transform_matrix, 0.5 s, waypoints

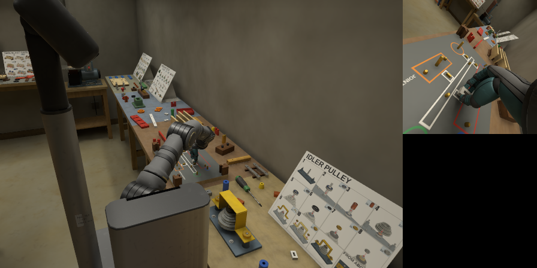R 529 -364 55, 2 1 -100, 100 -1 2, 13, tips 13 24 104, 17 49 105, 3 50 105. Base. Camera -594 107 765, 83 -37 -42, -40 -91 2
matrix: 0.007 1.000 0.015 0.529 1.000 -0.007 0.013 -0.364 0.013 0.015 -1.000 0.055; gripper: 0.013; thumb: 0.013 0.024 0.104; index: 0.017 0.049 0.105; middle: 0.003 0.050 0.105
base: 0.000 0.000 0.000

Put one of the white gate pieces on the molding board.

matrix: -0.014 0.999 0.033 0.531 1.000 0.013 0.025 -0.363 0.025 0.033 -0.999 0.042; gripper: 0.000; thumb: 0.013 0.037 0.100; index: 0.017 0.040 0.102; middle: 0.003 0.045 0.103
